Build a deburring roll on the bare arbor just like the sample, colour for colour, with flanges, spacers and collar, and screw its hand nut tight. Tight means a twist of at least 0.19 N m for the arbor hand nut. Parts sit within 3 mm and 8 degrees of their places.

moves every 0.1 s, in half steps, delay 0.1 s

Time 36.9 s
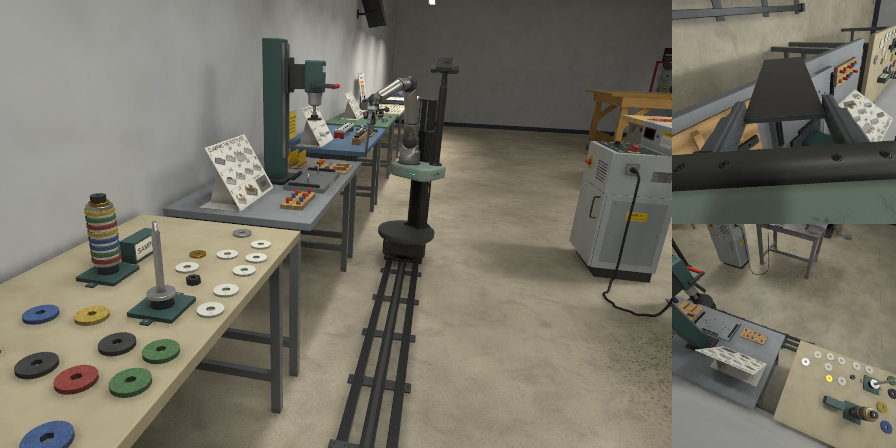C519 R548593943484567427485425435076e619531999

R500494500 B506504500
B510507500
B514510500
B519512500
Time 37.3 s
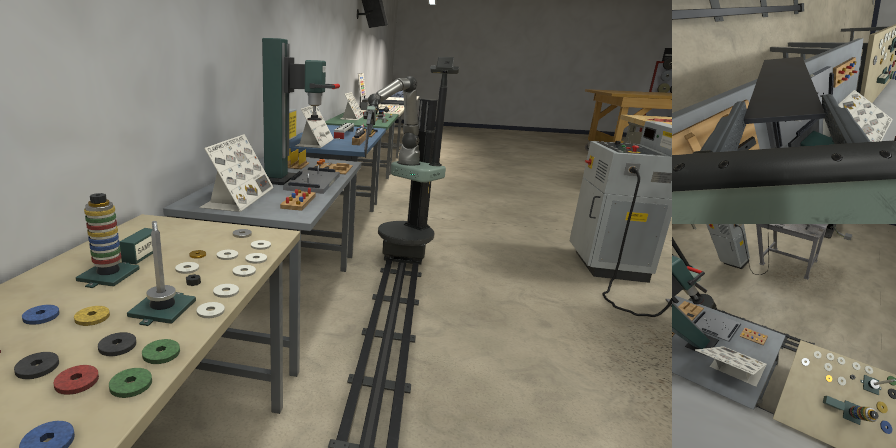C519 R547593939484567427485425435076e618531999

B523516500
B527519500
B531520500
B534523500
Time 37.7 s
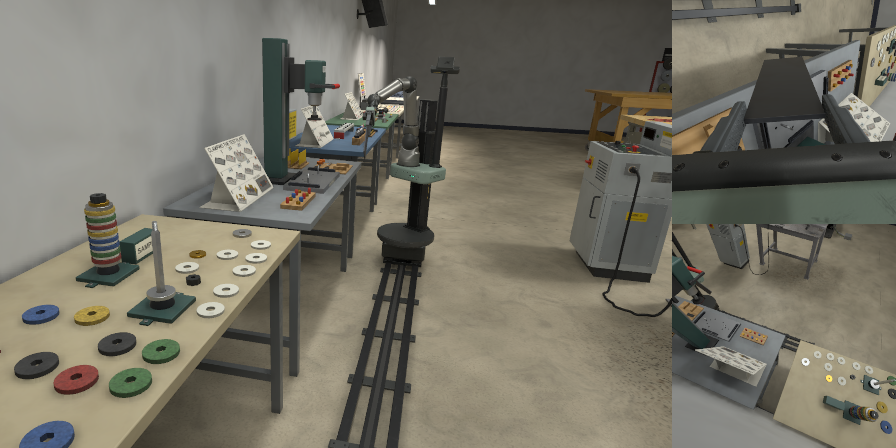C519 R544593926484567427486425435076e615531999

B537526500
B541527500
B544529500
B546532500
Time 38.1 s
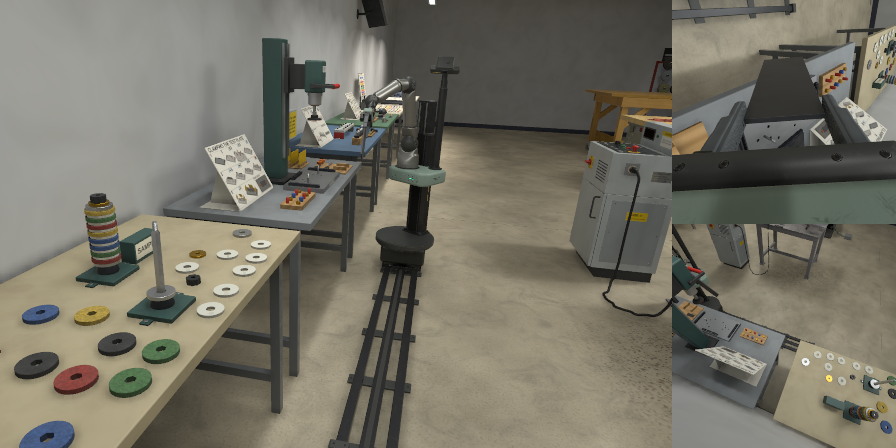C519 R540593906484567427485425435076e611531999

B549534500
B552535500
B554536500
B555537500
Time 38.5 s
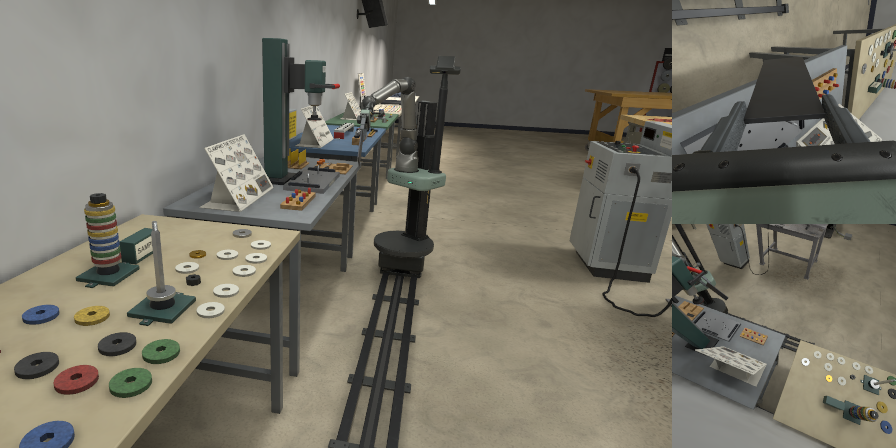C519 R534593879484567427486425435076e606531988

B556539499
B558540499
B560540500
B560540500
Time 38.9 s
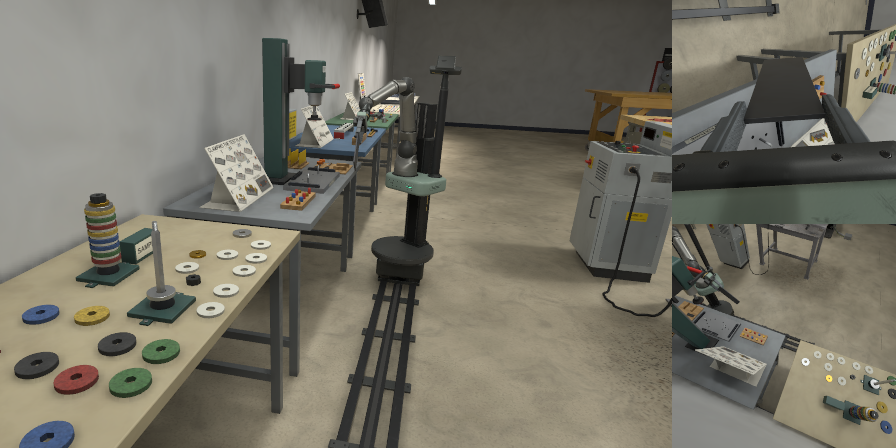C519 R528593849484567427485425435076e599531959

B560541500
B559541500
B559540500
B559540500
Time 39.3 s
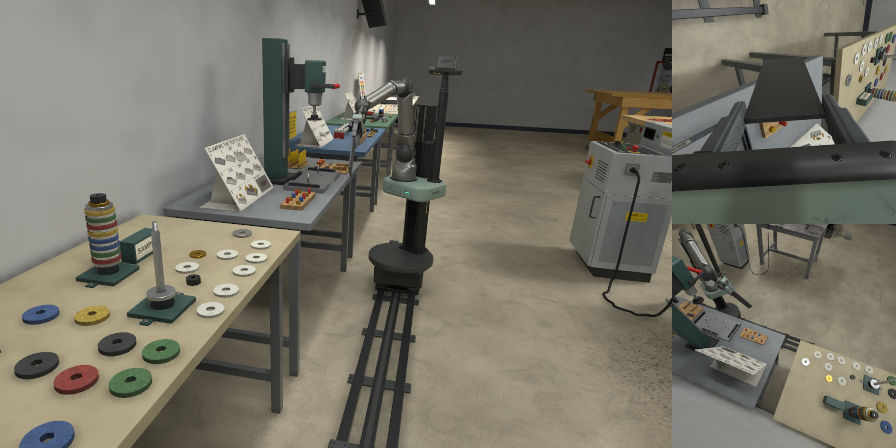C519 R521593817484567427485425435076e593531927

B558540500
B557539500
B556537500
B554537500
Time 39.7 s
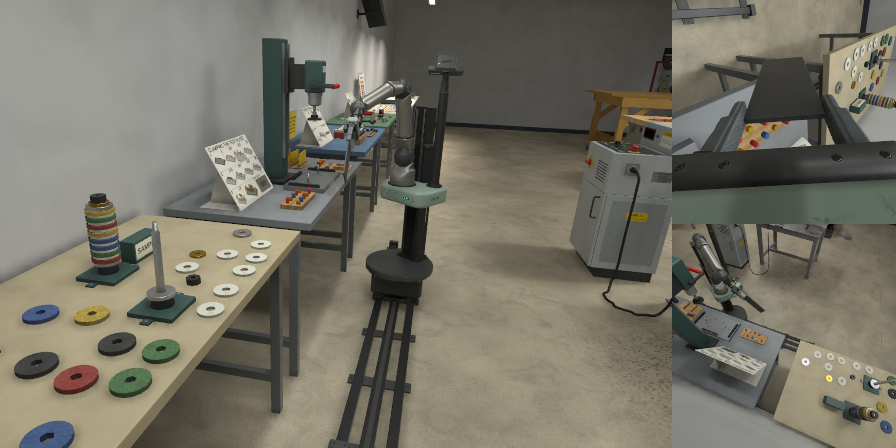C519 R515593786484567427485425435076e586531896

B551536500
B550533500
B548532500
B544531500
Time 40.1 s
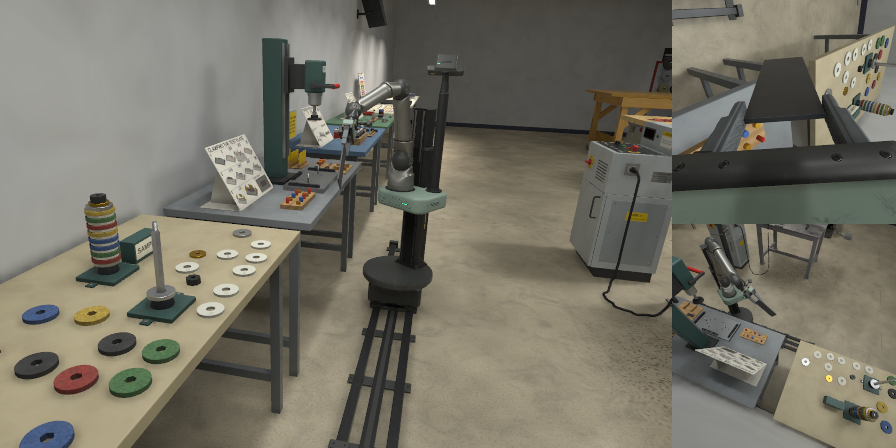C519 R509593759484567427485425435076e580531868

B541528500
B538525500
B535524500
B531522500
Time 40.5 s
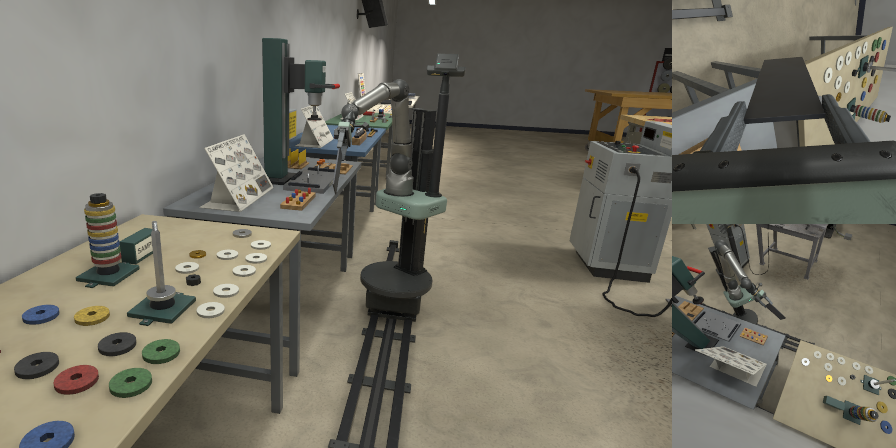C519 R504593738484567427485425435076e576531846

B527518500
B524515499
B520514499
B515511500
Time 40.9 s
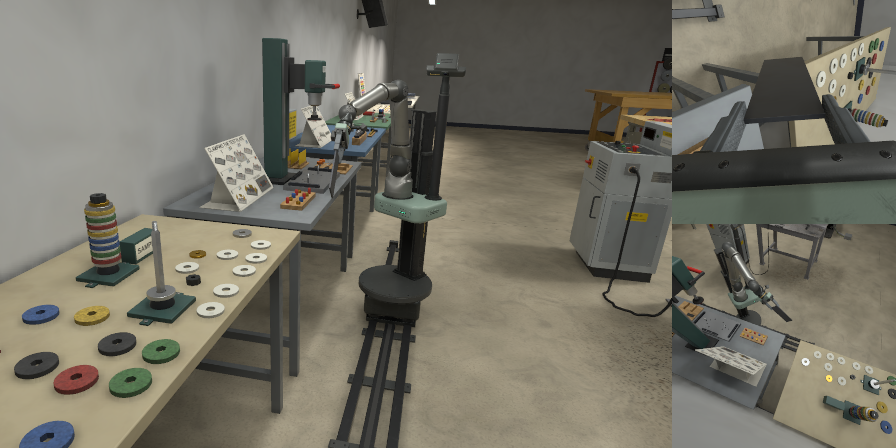C519 R501593724484567427485425435076e572531831

B511507501
B507505500
hold
B503501500
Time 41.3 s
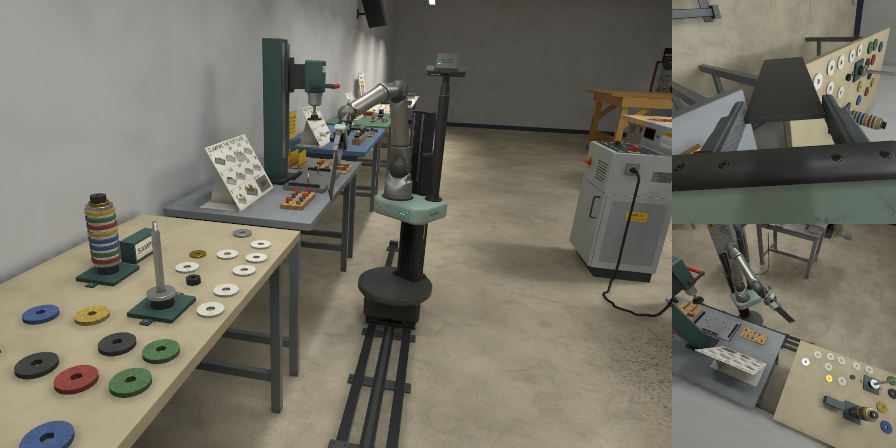C519 R500593719484567427485425435076e571531825

B505503500
B510507500
B515510500
B519513500
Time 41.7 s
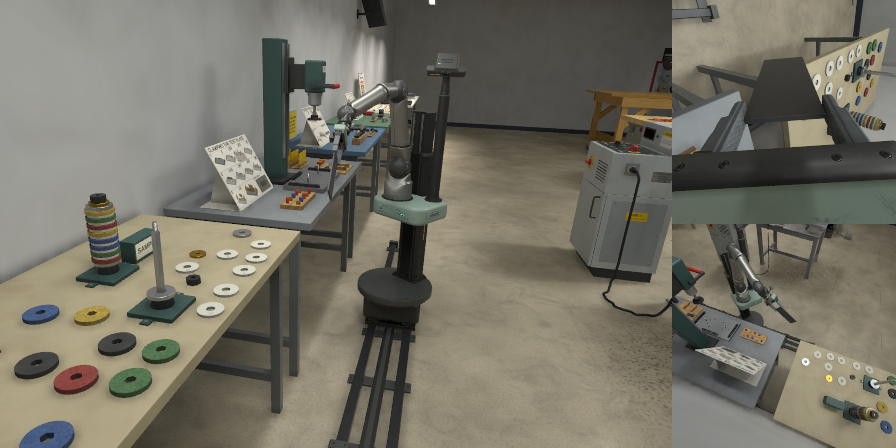C519 R499593716484567427485425435076e570531822

B522516500
B526518500
B531520500
B534523500
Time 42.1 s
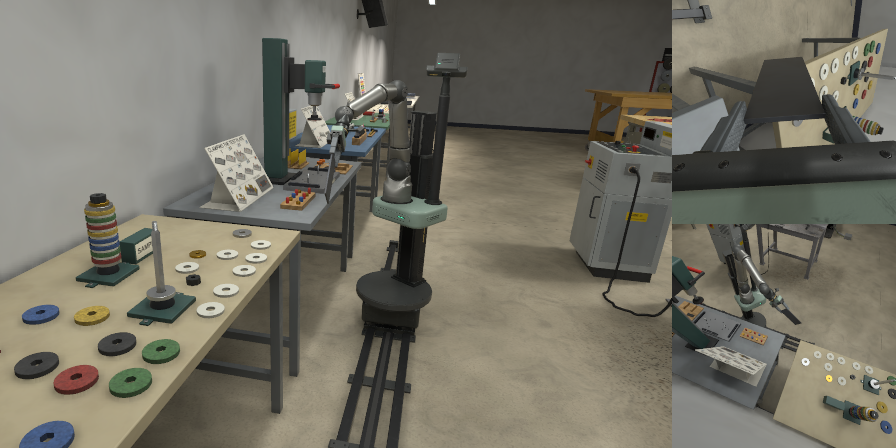C519 R497593703484567427485425435076e568531810

B537526500
B540528500
B543529500
B546531500
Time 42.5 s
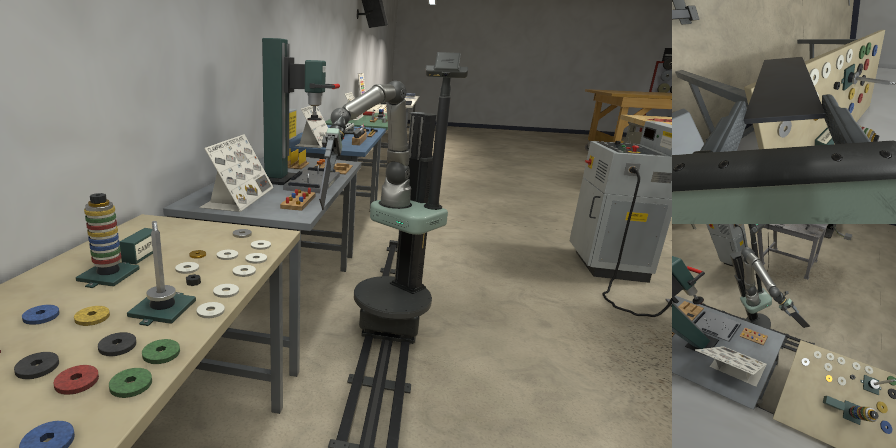C519 R493593682484567427485425435076e564531791

B549533499
B551535499
B553537500
B555538500
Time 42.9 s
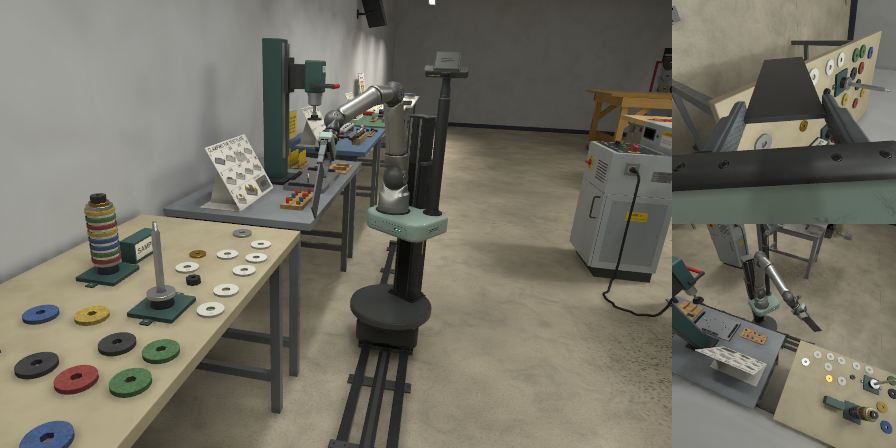C519 R487593656484567427485425435076e559531765

B557539500
B558539500
B559540500
B559541500
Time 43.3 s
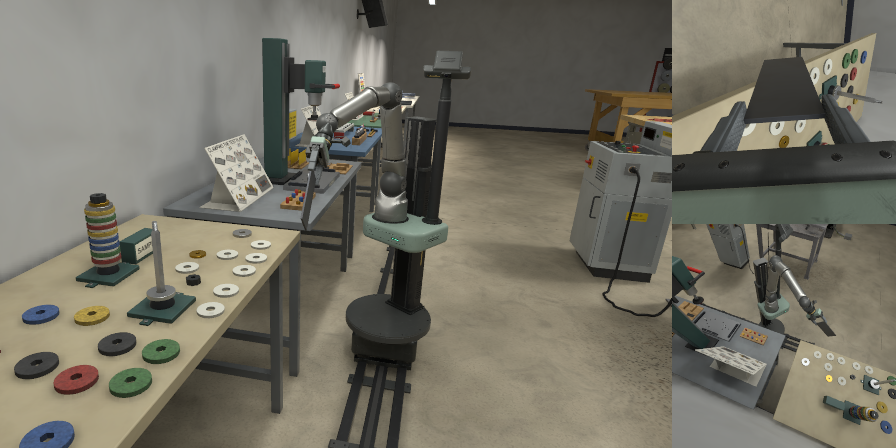C519 R480593626484567427485425435076e552531735

B559541500
B560541500
B560541499
B559540499
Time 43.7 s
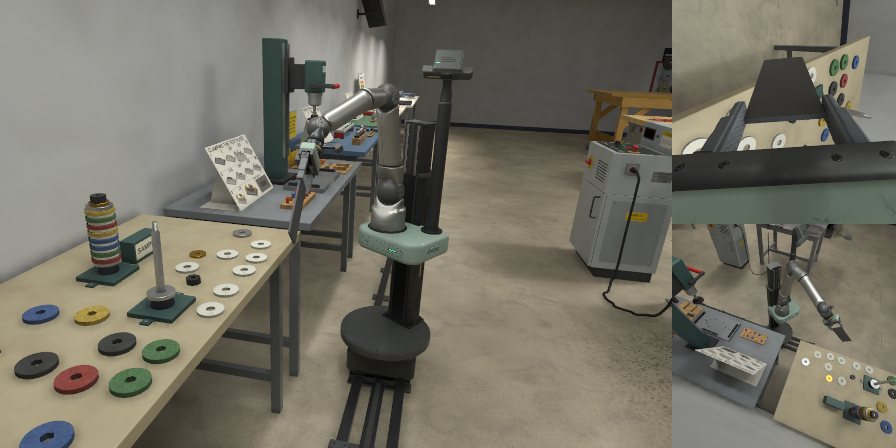C519 R474593594484567427485425435076e546531704

B558540500
B557540500
B556538500
B554537500
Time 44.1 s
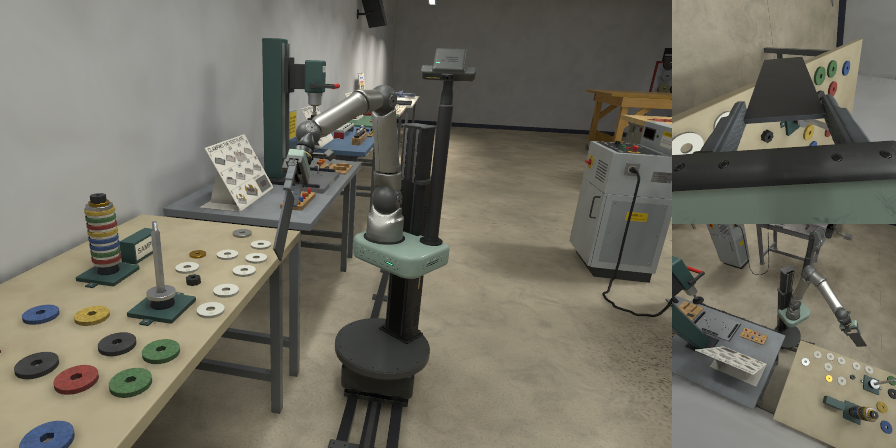C519 R467593563483567427485425435076e539531672

B552536500
B550534500
B547532500
B544531500
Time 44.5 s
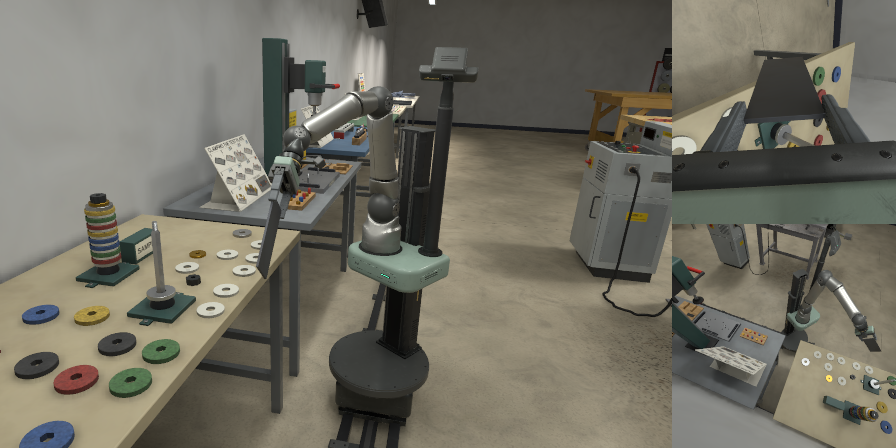C519 R461593536483567427485425435076e533531645

B542529500
B539526500
B535524499
B531521499
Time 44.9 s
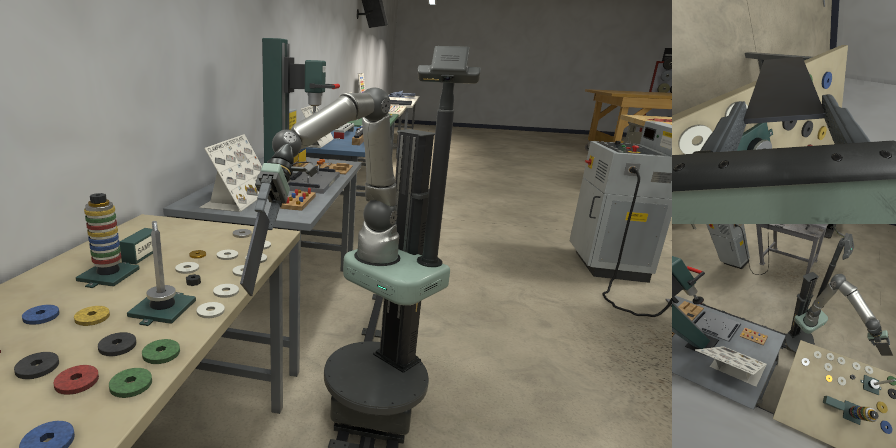C519 R456593514483567427485425435076e528531622

B522515500
hold
hold
hold
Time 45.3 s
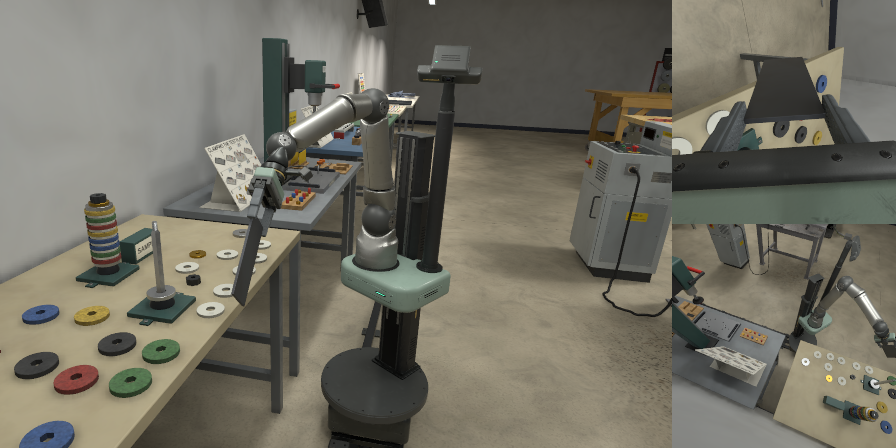C519 R455593506483567427485425435076e526531611

hold
hold
hold
hold
R488498498
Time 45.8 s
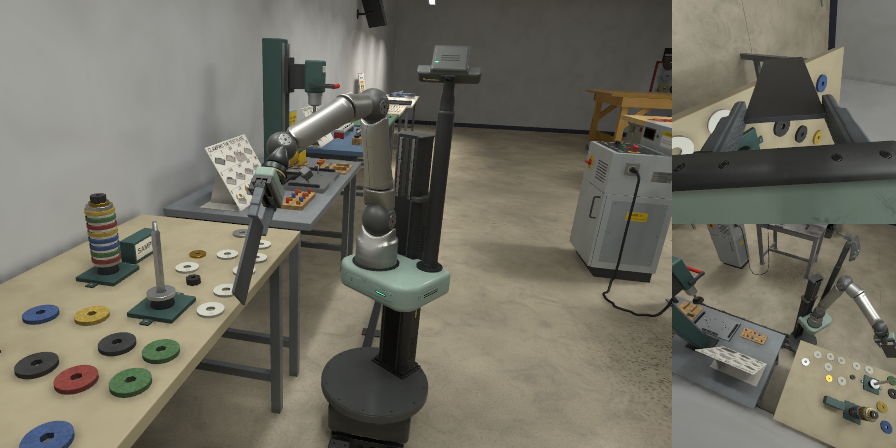C519 R455593506483567427485425435076e526531611

R473502492
R456506487495502502500
R446506483493504502500
R433508480493504502500
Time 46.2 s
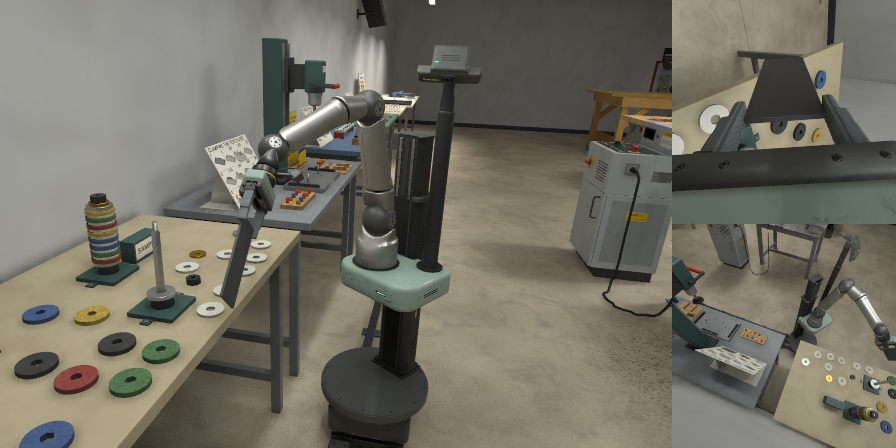C519 R447595504483566427485425436076e522532607

R421512476493506502500
R418516474492506503500
R421516476492506503500
R429514479493504502500
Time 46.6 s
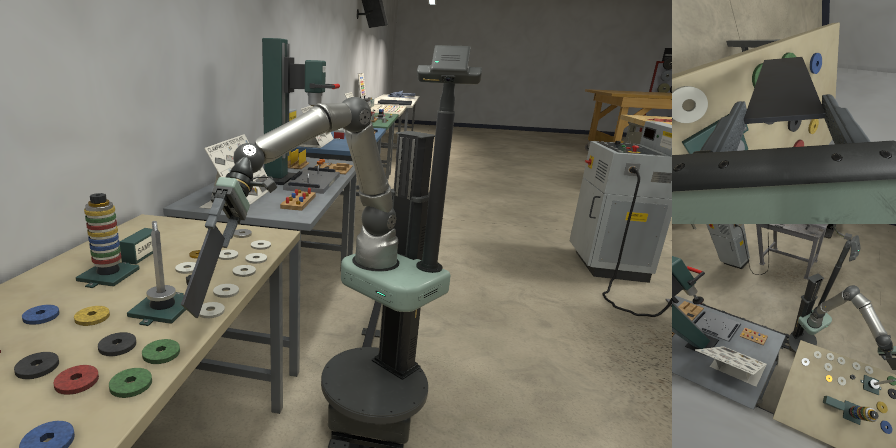C519 R430599498479563425483423439076e512537598

R441512481493504502500
R458508486
R471504491
R484500496
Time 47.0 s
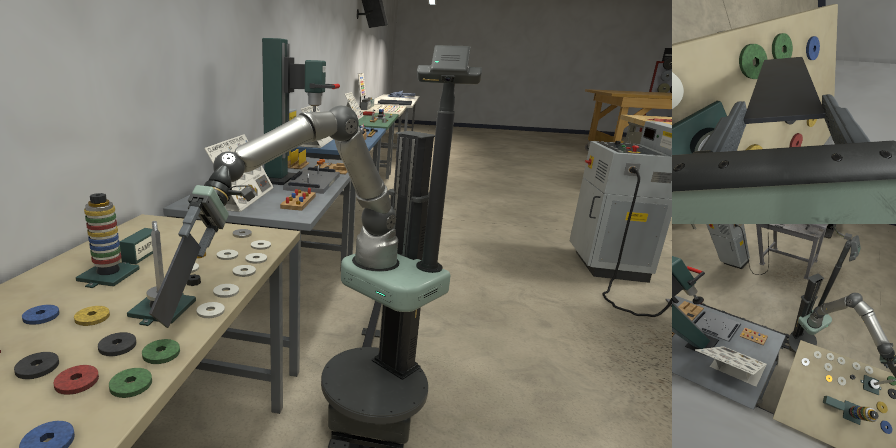C519 R418603494477562425482422441076e503543591

hold
hold
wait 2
R502492501
hold
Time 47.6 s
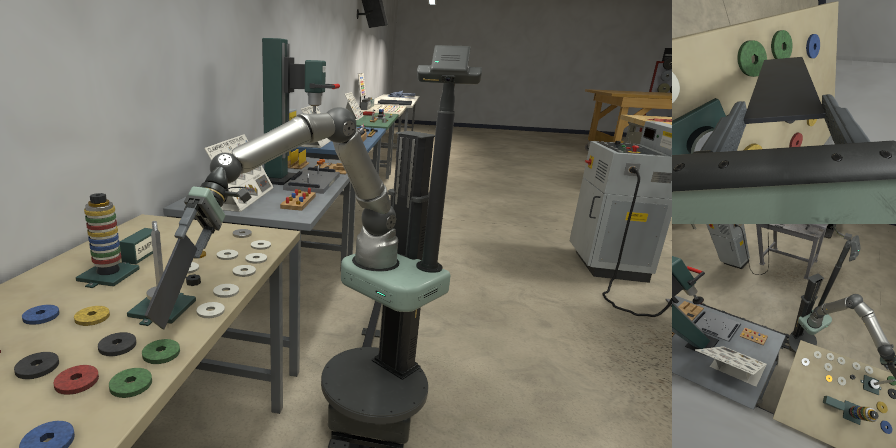C519 R417603494477562425482422441076e501544590

hold
R499494502
hold
R500494500
R500502496
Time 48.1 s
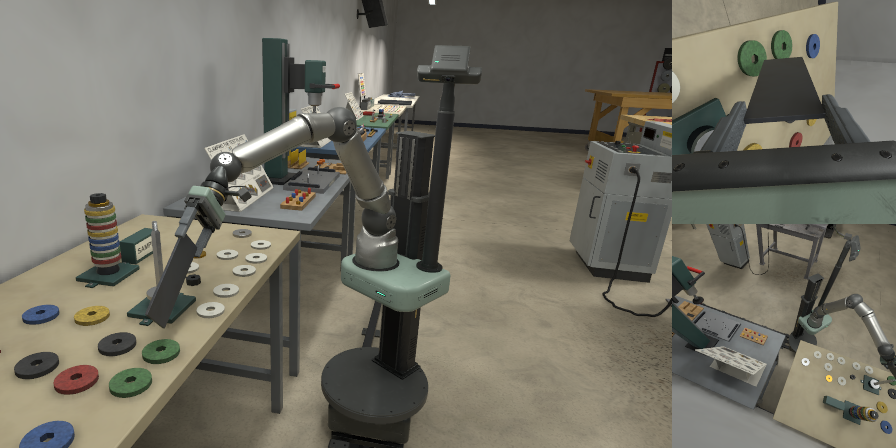C519 R417603494477562425482422441076e501544590

R497514490
R496530488
R496542488
R497542492496500500500
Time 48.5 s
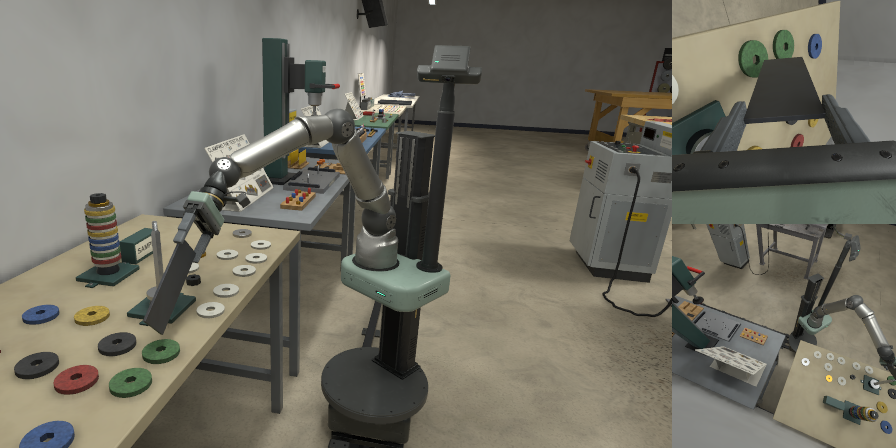C519 R416607492477562425482421441076e499545589

R499532497
R503514503
R504502506
R508496514
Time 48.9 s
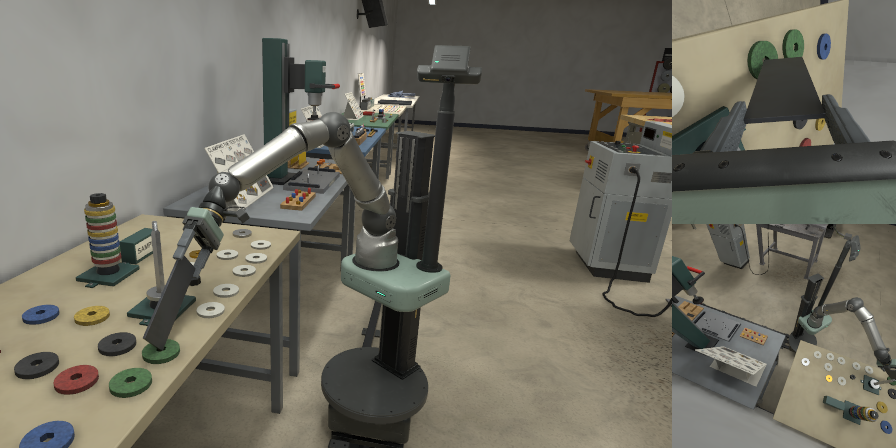C519 R416615491477562425482421441076e497547588

R513496522
R517494534
R521494547
R528496556
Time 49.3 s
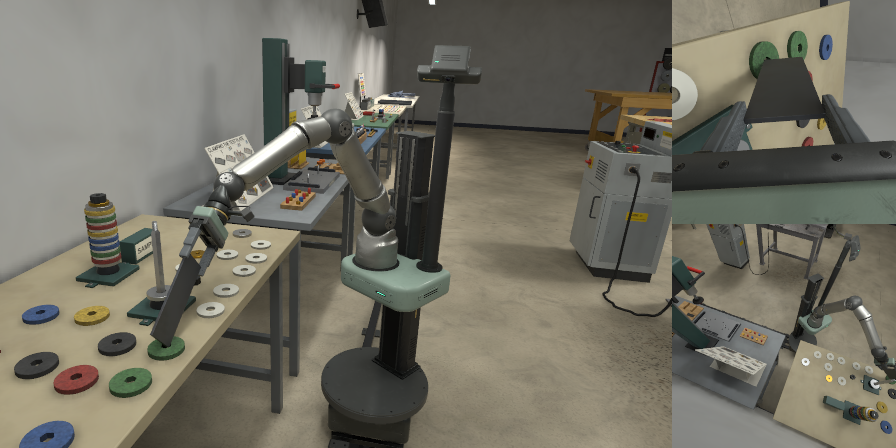C519 R419615496477561424482421441076e499545592

R532496562
R531496559
R527496553
R521496540
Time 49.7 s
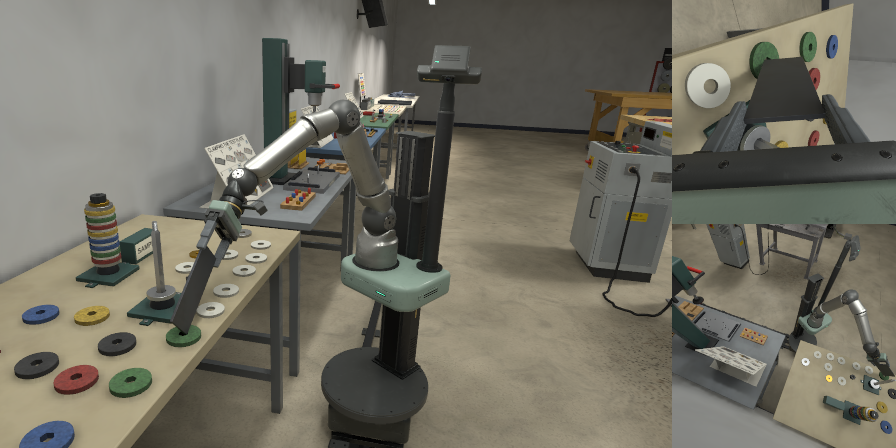C519 R425615509477561424482421442076e505539601

R517496528
R512496518
R506496511
R502486505
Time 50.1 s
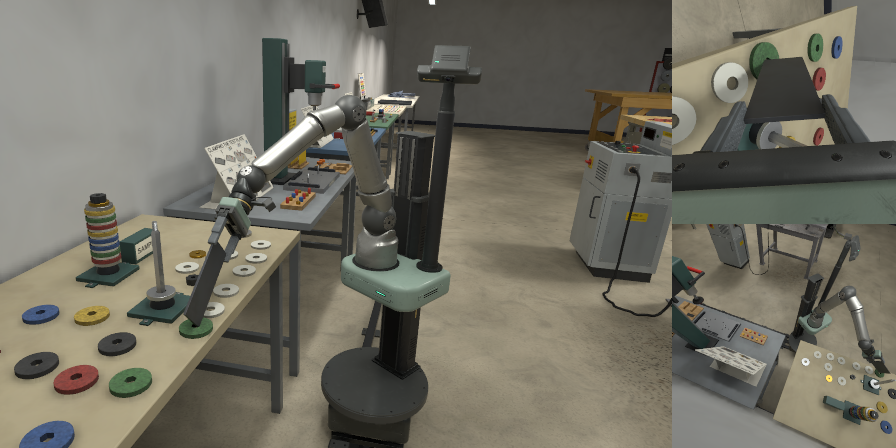C519 R429615516477561425482421441076e509536605

R502472501
R501464496
R498464495
R495466485495502502500
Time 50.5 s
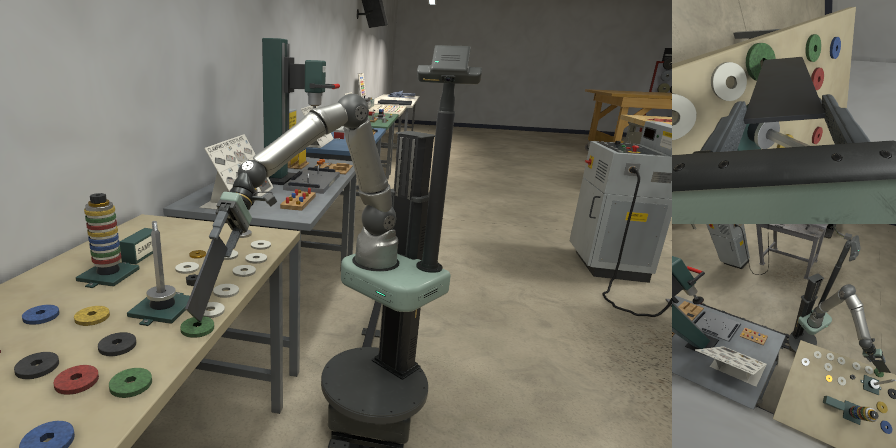C519 R429611516477562425482422441076e511536606

R493464469495504502500
R489464451496506500500
R486470437496508500500
R485476423495508502500
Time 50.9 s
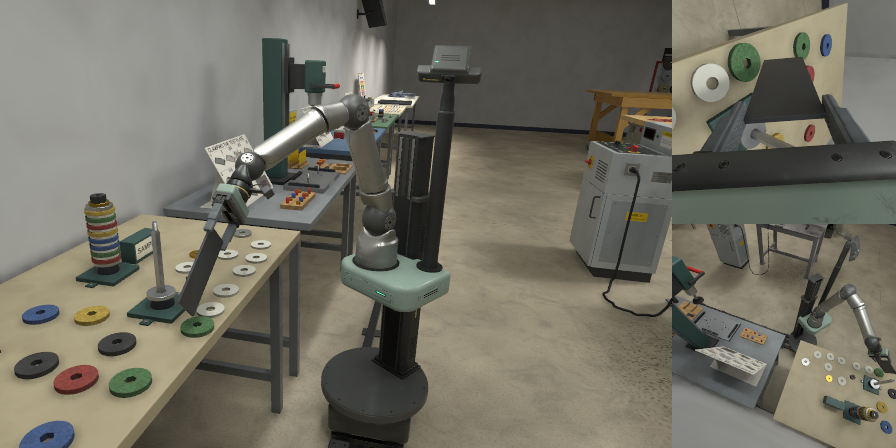C519 R427604510475562426480422441076e511536604

R483478416495510502500
R482482414496512500500
R483484410496510500500
R483488412495510502500
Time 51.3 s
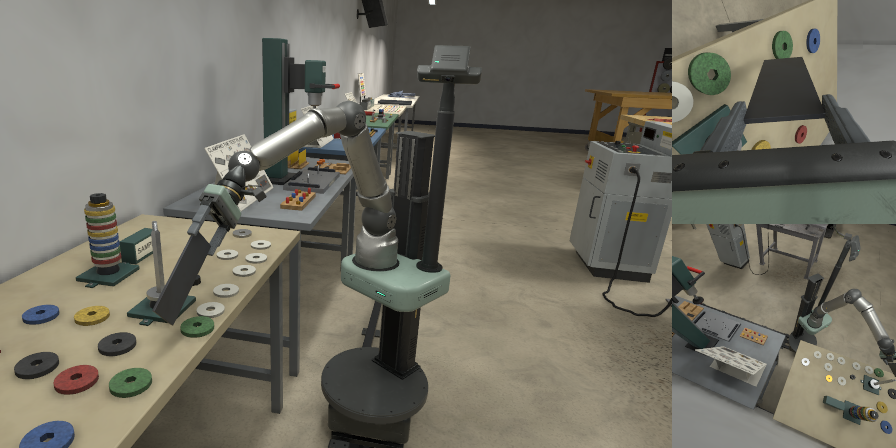C519 R424601492469562428475422443076e508541592

R482492420493510502500
R484496430495508502500
R485498440495506502500
R488500453495504502500
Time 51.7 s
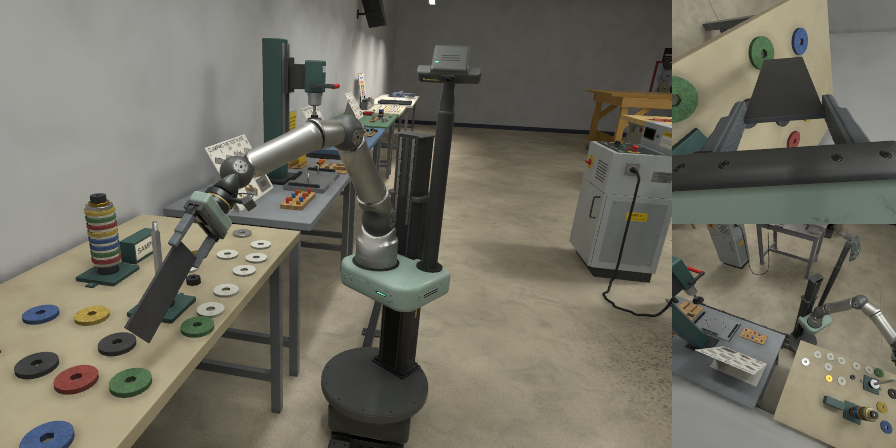C519 R420601474464562431471422445076e506549577

R491504469
R494504483495502502500
hold
hold
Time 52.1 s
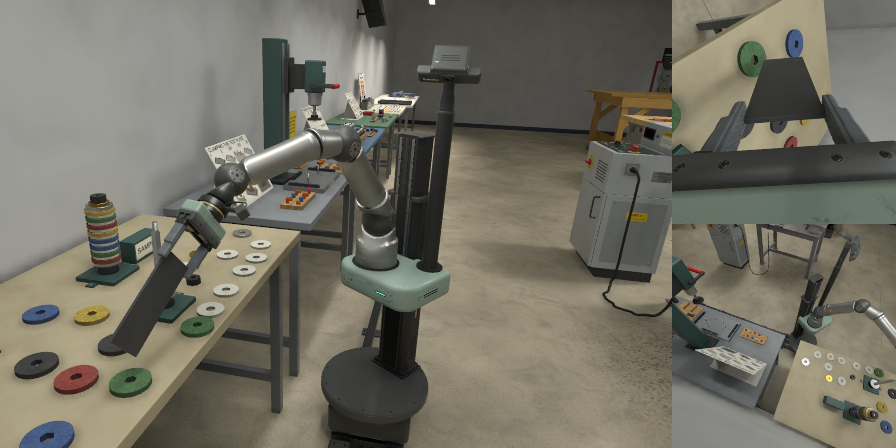C519 R418603466462561431470421446076e504554570

R499494502497500501500
R500496500
R500496500497500503500
R500502496
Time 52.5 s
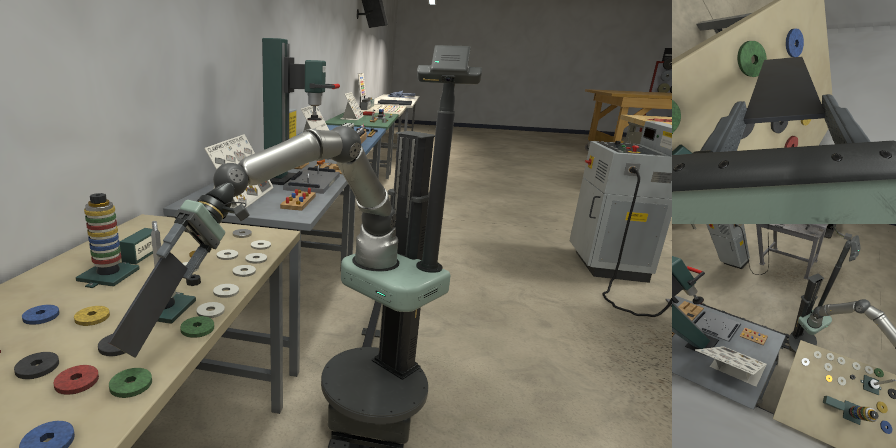C519 R418603466462562431469421446076e504555570

R497512490497504503500
R499530487497506501500
R501540486496506500500
R500542489495506502500
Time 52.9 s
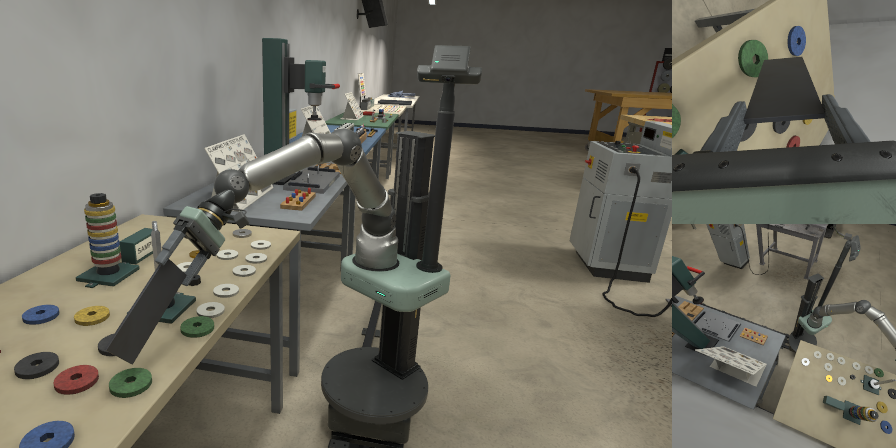C519 R418607464460562432469421447076e504556568

R502532494
R503516503
R499502508497500501500
R499494514
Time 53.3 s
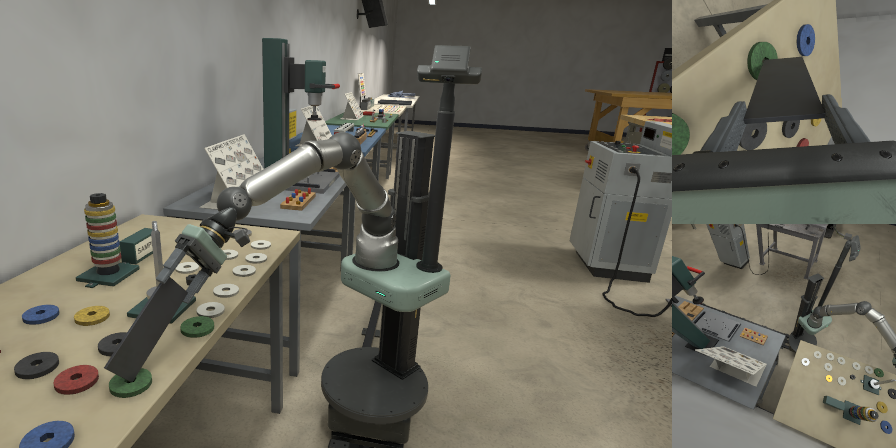C519 R418615463458561433467421448076e504558566

R501494524
R503494537
R505494547
R510496557
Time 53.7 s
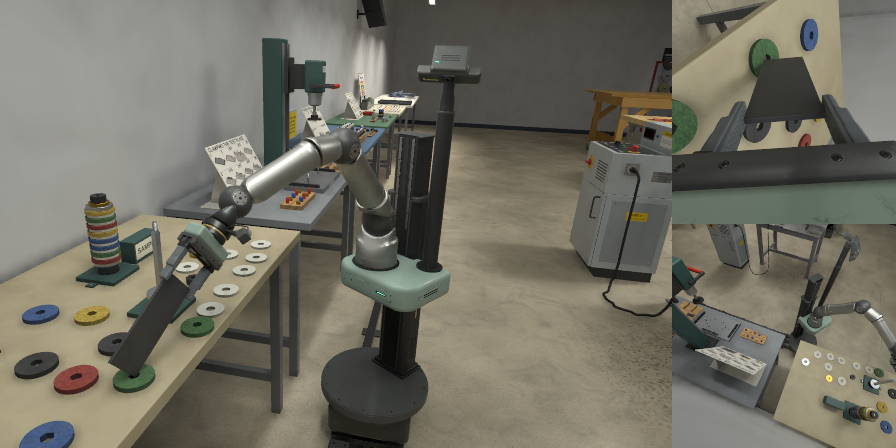C519 R418615468458561433467421448076e504555570

R511496566
R509496570
R509496570
R510496564
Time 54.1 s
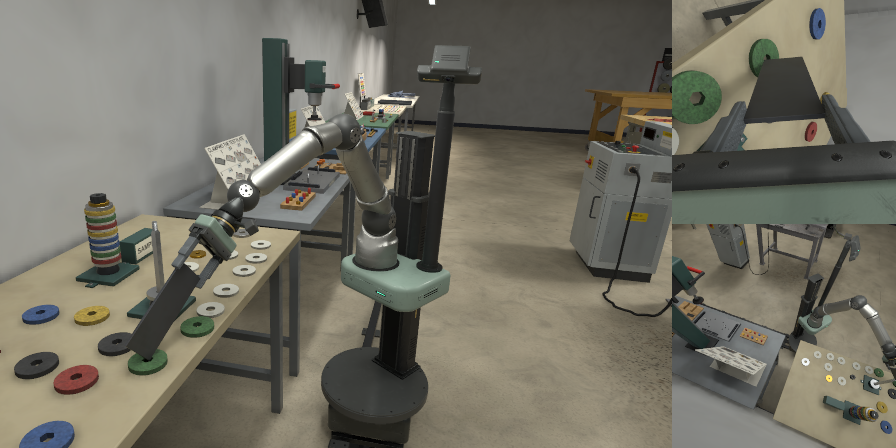C519 R420615482458561433467421449076e504547582

R509496555
R507494542
R504492529
R504492519
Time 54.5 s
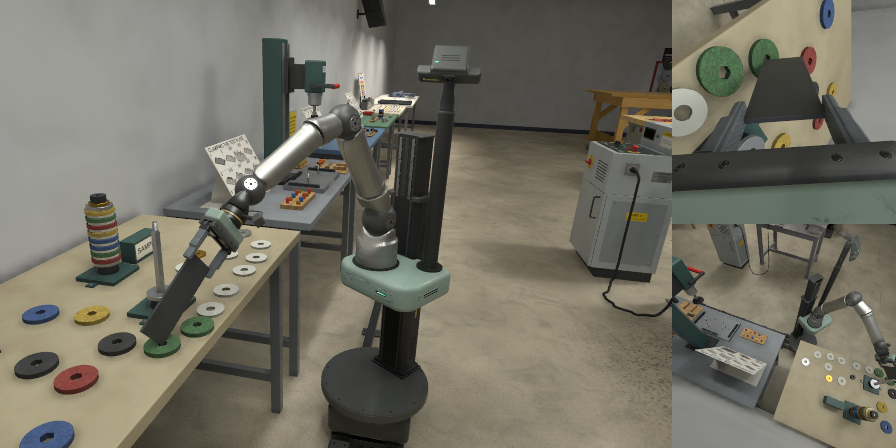C519 R422615495458561433467421448076e504542593

R503494510
R500486504
R500472500
R500460494
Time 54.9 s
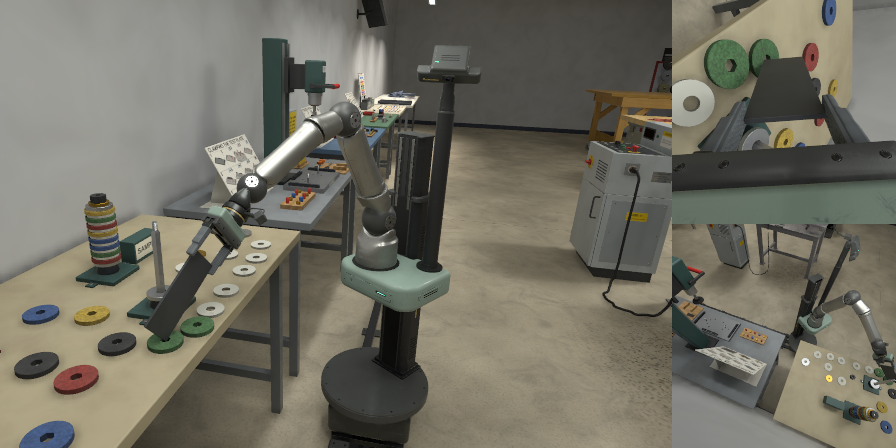C519 R422615498458562433467421448076e505540596

R498460489
R493466478494500504500
R489470461
R488474444492500505500
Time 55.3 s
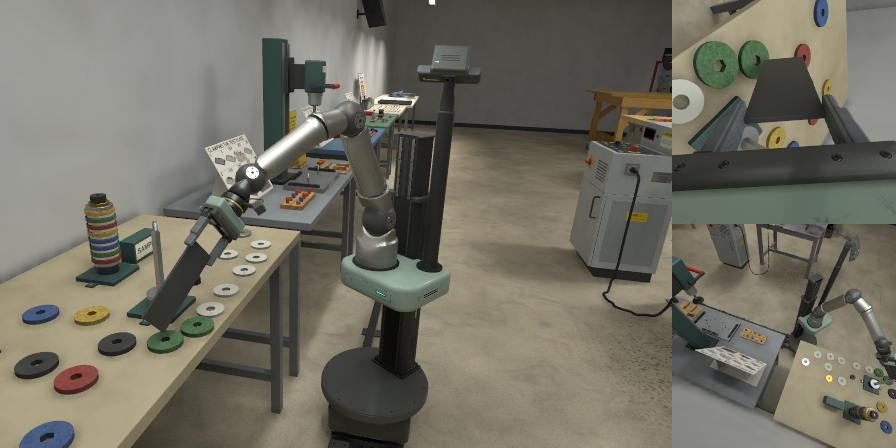C519 R421608496458561433467421448076e508540594

R484478430489500506500
R480484419488502508500
R476490411488502508500
R477494405486500508500
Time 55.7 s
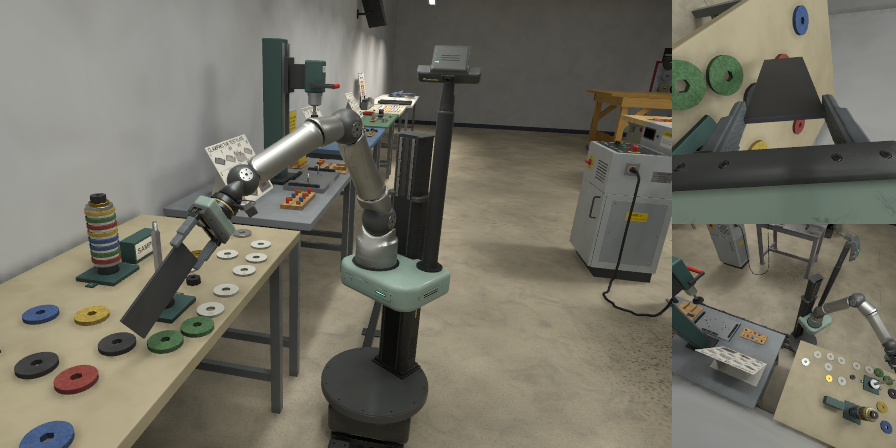C519 R418605481456557431469418452076e505546584

R476498407486500509500
R476502407486502509500
R476502407486502508500
R475504411486502508500
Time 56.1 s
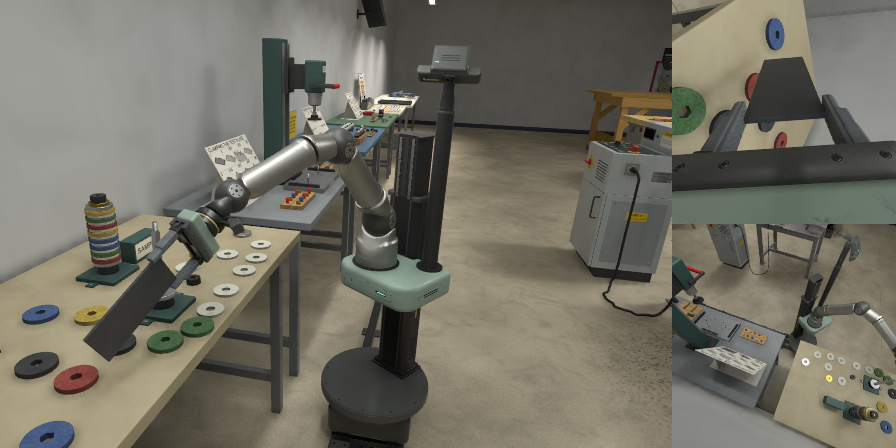C519 R413605460453549427473413458076e500558569

R476504418488500508500
R479506427491500507500
R481506439491502507500
R485504451
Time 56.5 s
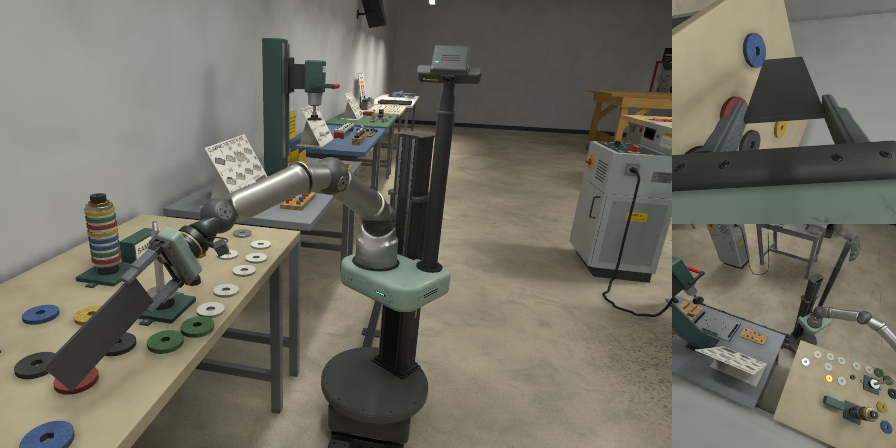C519 R408608442451544425476410463076e496576555

R490506466492500503500
R493502480
R495498492
hold
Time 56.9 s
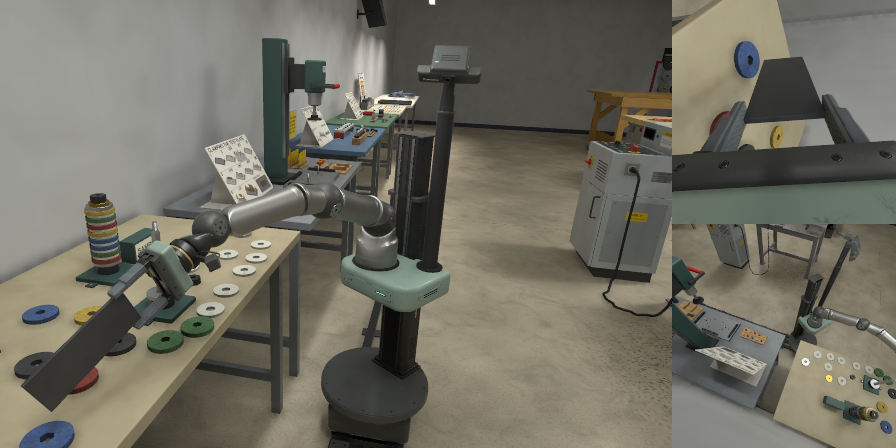C519 R406610434450542424477409465076e492590549

hold
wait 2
R499492497
R499492497494500504500
R499494497
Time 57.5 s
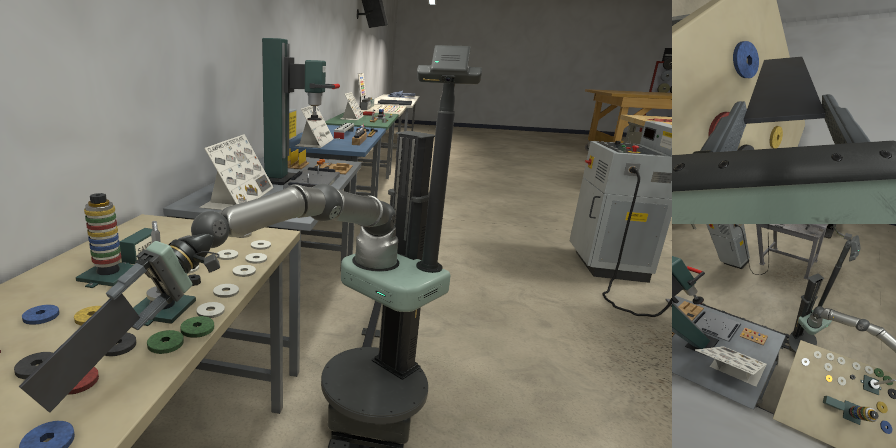C519 R406610434450541424477409466076e492590549

R499494497
hold
R499496497
R495506492
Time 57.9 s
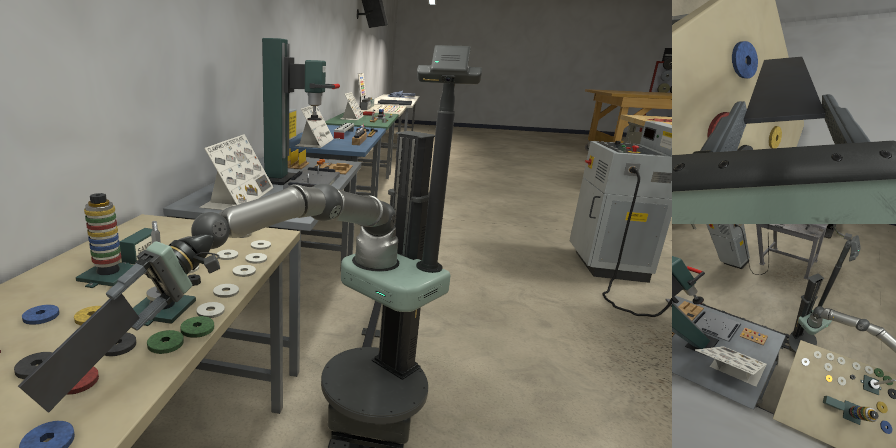C519 R406610434450541424478409466076e492590549

R492522486
R491538486
R492542488
R494536493
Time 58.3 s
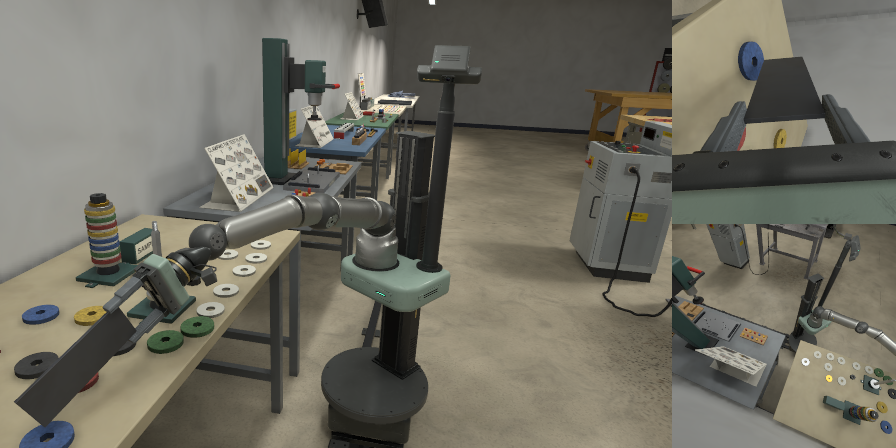C519 R404617431450540424478408466076e490596548

R497524497
R502504501497500501500
R505494504500500500500
R508484512503500499500
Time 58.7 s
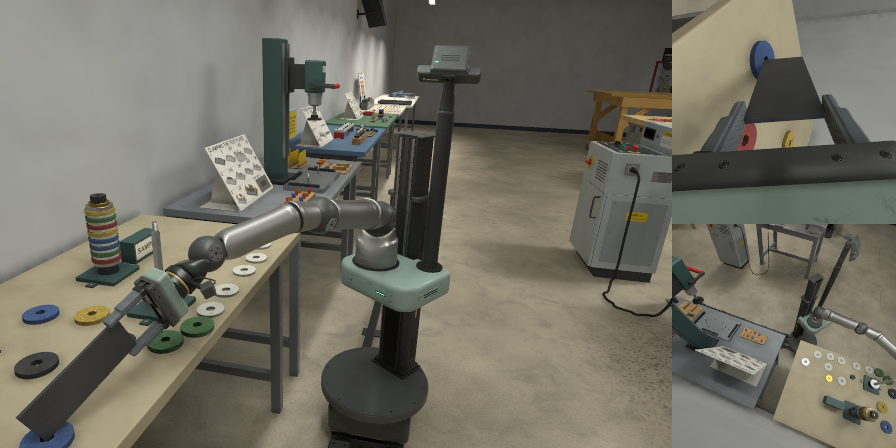C519 R404623431450541424477409465076e490598547

R514480520505500498500
R519478529508500495500
R525474535512498492500
R529472548513498490500
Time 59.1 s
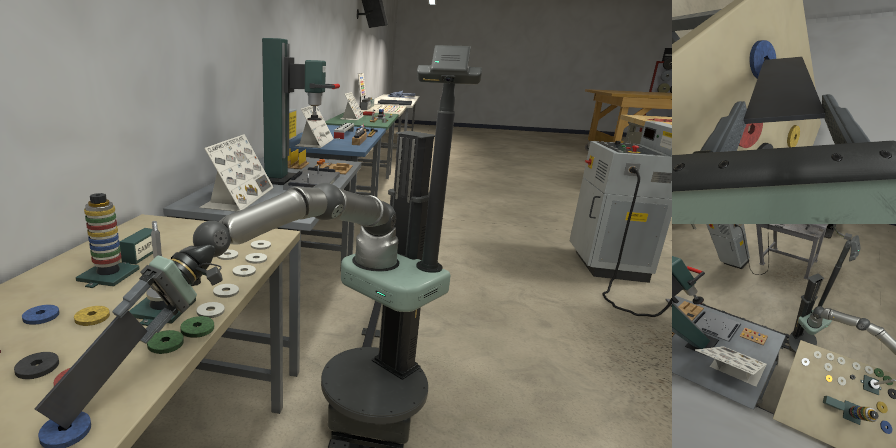C519 R408619437452550428473413458076e493589548

R534472556513500490500
R538478562509502493500
R537486564503500499500
R538492568
